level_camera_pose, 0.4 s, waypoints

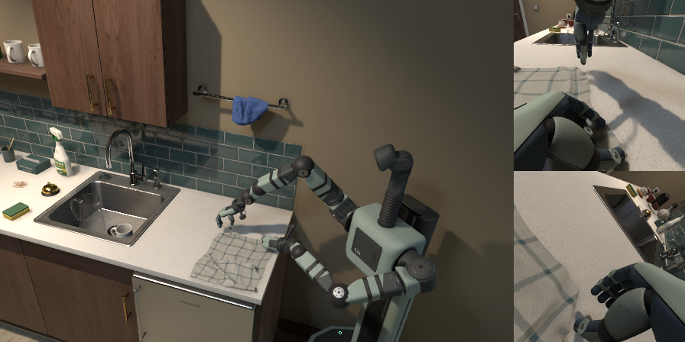R -70 1132 1441, 0 100 -1, -98 0 21, 34, tips 13 16 105, 18 62 105, 3 63 106, -10 63 102. L 137 1166 1401, 5 62 79, 100 0 -7, 21, tips 13 -16 105, 13 -62 105, 5 -37 62, -9 -34 56. Camera 2086, 3 50 87, 100 -7 0
R482783610500600499402500521034t500500500i500500500m500500500r500500500 L534791600505562579600500493021t500500500i500500500m500500500r500500500

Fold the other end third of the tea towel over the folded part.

R482790607500600500400500510034i500501500r500499500 L534792600505562578600500494019t496499499m500500499
